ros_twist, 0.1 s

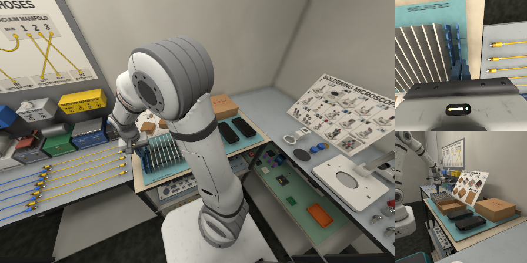R 437 231 71, 0 0 -100, 0 100 0, 2. Base. Head -23 46. Camera -2 119 612, 64 -27 -72, -39 -92 0

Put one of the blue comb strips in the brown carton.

twist: {linear: {x: 0.002, y: 0.001, z: 0.092}, angular: {x: 0.00, y: 0.00, z: 0.00}}
gripper: {position: 0.000}
cmd_vel: {linear: {x: 0.000, y: 0.000}, angular: {z: 0.00}}
head: {pan: 0.00, tilt: 0.00}
